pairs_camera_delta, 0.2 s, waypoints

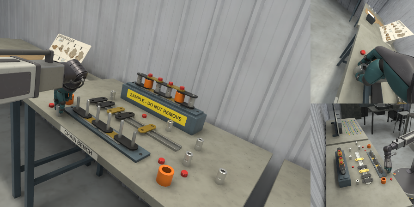R -411 22 936, -21 91 35, -58 -40 71, 21, tips 15 27 122, 24 62 123, 7 63 123, -8 29 68, -16 30 59. Base. Camera 1311, 21 -91 -35

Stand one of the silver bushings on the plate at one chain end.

position x=+0 y=+0 z=+0 grip=-15 thumb thumb_x=+3 thumb_y=+20 thumb_z=-7 index index_x=-2 index_y=-10 index_z=-3 middle middle_x=-1 middle_y=-9 middle_z=-4 ring ring_x=+0 ring_y=-1 ring_z=-3 little little_x=+0 little_y=+1 little_z=-1 | base forward=+0 left=+0 turn_left=+0.0
